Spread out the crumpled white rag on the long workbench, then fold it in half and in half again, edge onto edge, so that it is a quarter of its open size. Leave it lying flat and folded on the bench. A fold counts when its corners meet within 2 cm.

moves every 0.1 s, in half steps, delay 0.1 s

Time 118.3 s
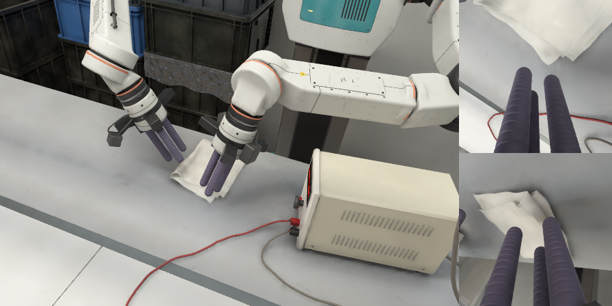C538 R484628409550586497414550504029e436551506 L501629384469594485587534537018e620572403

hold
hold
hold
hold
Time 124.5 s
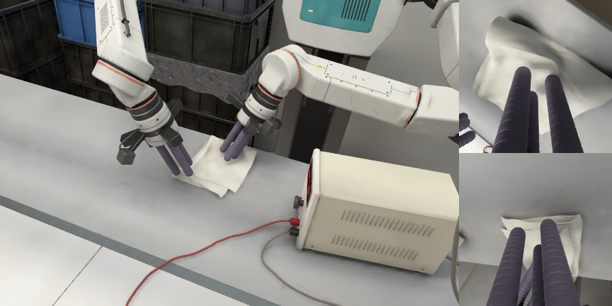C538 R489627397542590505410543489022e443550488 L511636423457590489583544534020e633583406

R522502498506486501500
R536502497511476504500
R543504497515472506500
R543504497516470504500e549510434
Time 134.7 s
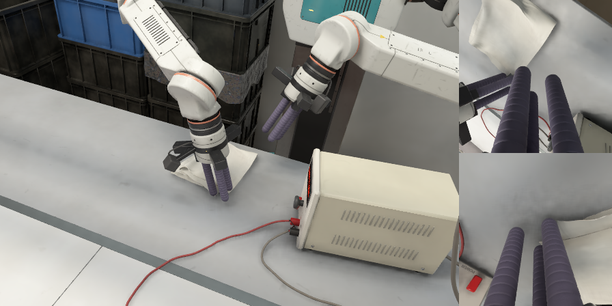C538 R510637391525596490405526518025e447551481 L534614417457590490583544534021e656569402

R500506500489502531500e512488479
R500506500488502530496
R497504501494510519500
R496502500499518506494 L500498500
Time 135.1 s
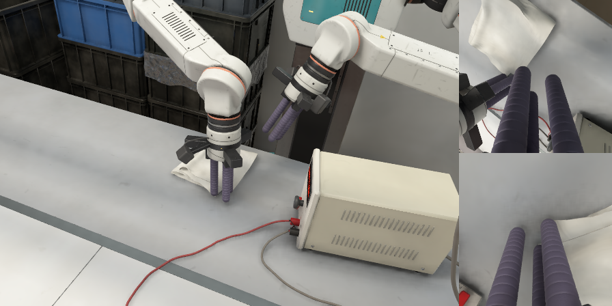C538 R510638391504598483402507518021e449548477 L534614417457590490583544534021e656570401

R495502497499522502500
R495502497499524502497e508504491
R496502500499526502500
R496502500500526500500
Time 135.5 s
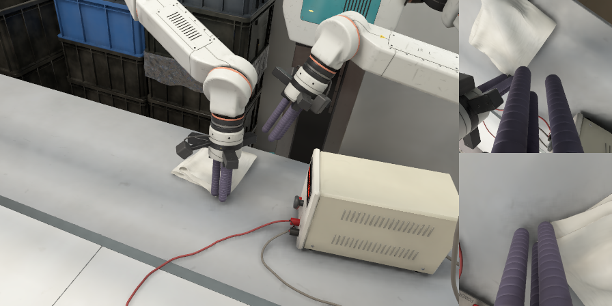C538 R509638390500598482406506535014e450547476 L534614417457590490583544534021e656570402

R496502500500518500500
hold
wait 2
R500496500
R500492500
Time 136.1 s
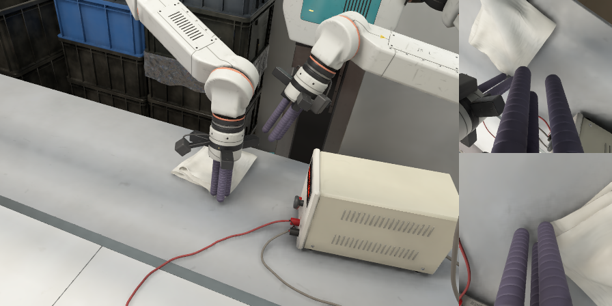C538 R508638390498598482410506544014e451546475 L534614417457590490583544534021e656570402

R500488500
R499484502
R493472508504498500500 L500498500
R486462513508496498500e492486509 L497500498
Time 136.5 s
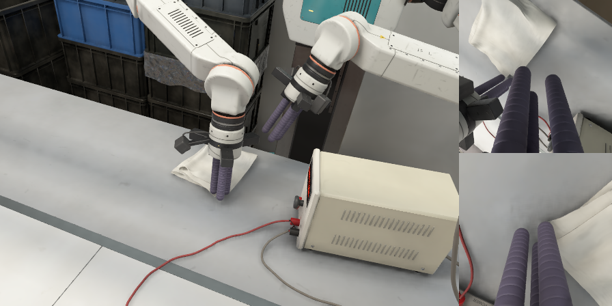C538 R508636390498598482410506544014e451545475 L534615417457590490583544534021e656570402

R478468518508488491500e480498528 L489502491
R476482526508480482500e475512541 L481504485499500497500
R472490530507476479500 L477506480e475504500
R471490532505474475500 L477508480499498497497e470508499
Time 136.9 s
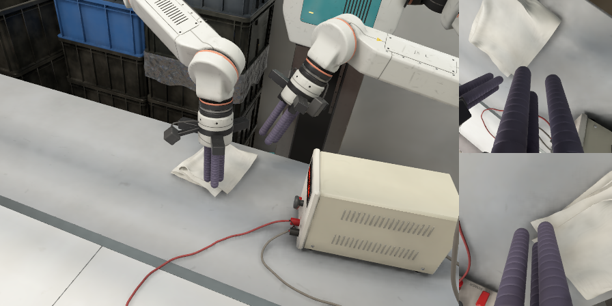C538 R504630394506599488407510536014e446544481 L531615414458590490584543534021e653570401

R474494534505474475500 L479512481499498497500e469510498
R474488529502474476503 L476504477498498496500e470500497
R475492532500474475500 L477506480
R473492531501474473500 L477506480498498499500
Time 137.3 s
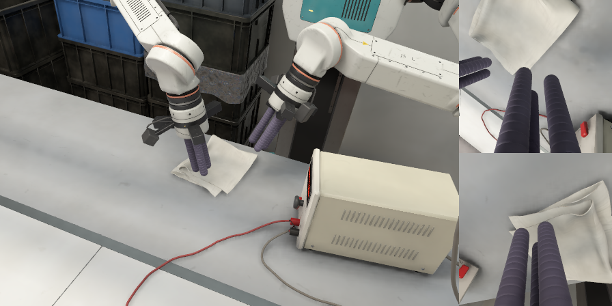C538 R497628400526596494405527518014e441547492 L526617410461591489584541535018e647571401

R475490527500476475500 L474508476499498497500
R479492525498480478500 L472512473498500496500e463506500
R487494518497486485500 L465516469498498496500e458508501
R496496511499492493500 L459520463498498496500e450508504
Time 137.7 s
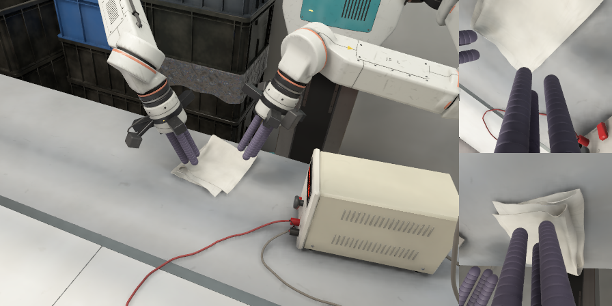C538 R492627406544590500410544501017e438550500 L519620404463592487585539535018e640571400

L455522458498498496500e444506505
R502498501500500500500 L453526457498498495497e440508508
L451526456498496495500e437508510
L455524458496496495500
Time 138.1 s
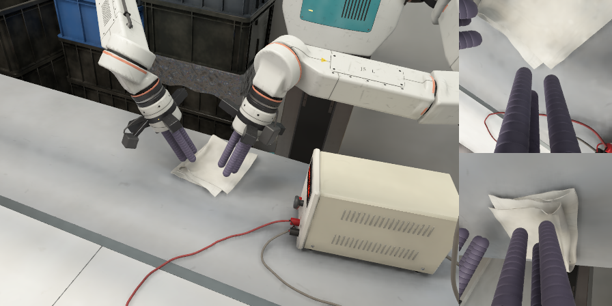C538 R491626408547588501412547498017e438551501 L509625395467593486586535536018e628572401

L473512475
hold
hold
L504498500
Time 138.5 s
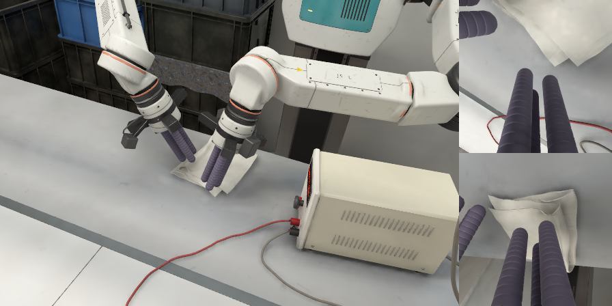C538 R491626408547588501412547498017e438551501 L502629389470594484587534537015e620572403

hold
hold
hold
hold
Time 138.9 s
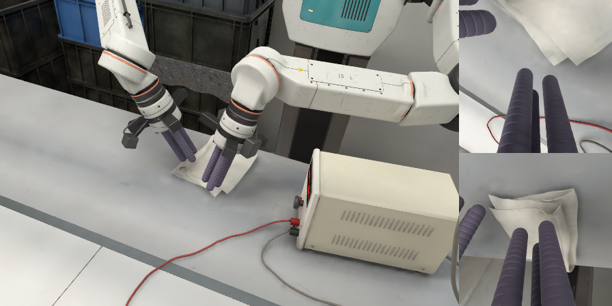C538 R491626408547588501412547498017e438551501 L502629389470594484586534537015e620572403

hold
hold
hold
L503496502
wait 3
R513504501501486498500 L501506503497500505500
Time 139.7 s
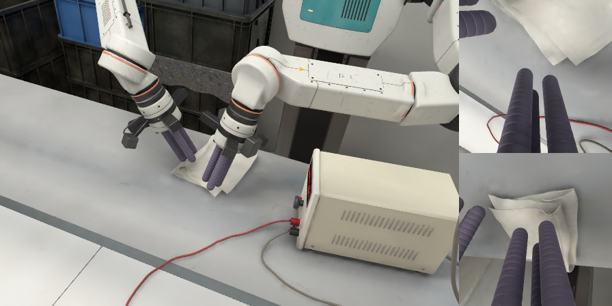C538 R491626408547588501412547498017e438551501 L503629389470594484586534537015e620572403

R523512499502472497500 L502516505494500510500
R528514500500470496500 L503520506495500513500
R523514499499476497500 L503516506496500511500
R516514500499486497500 L501514507496500507500e511524509
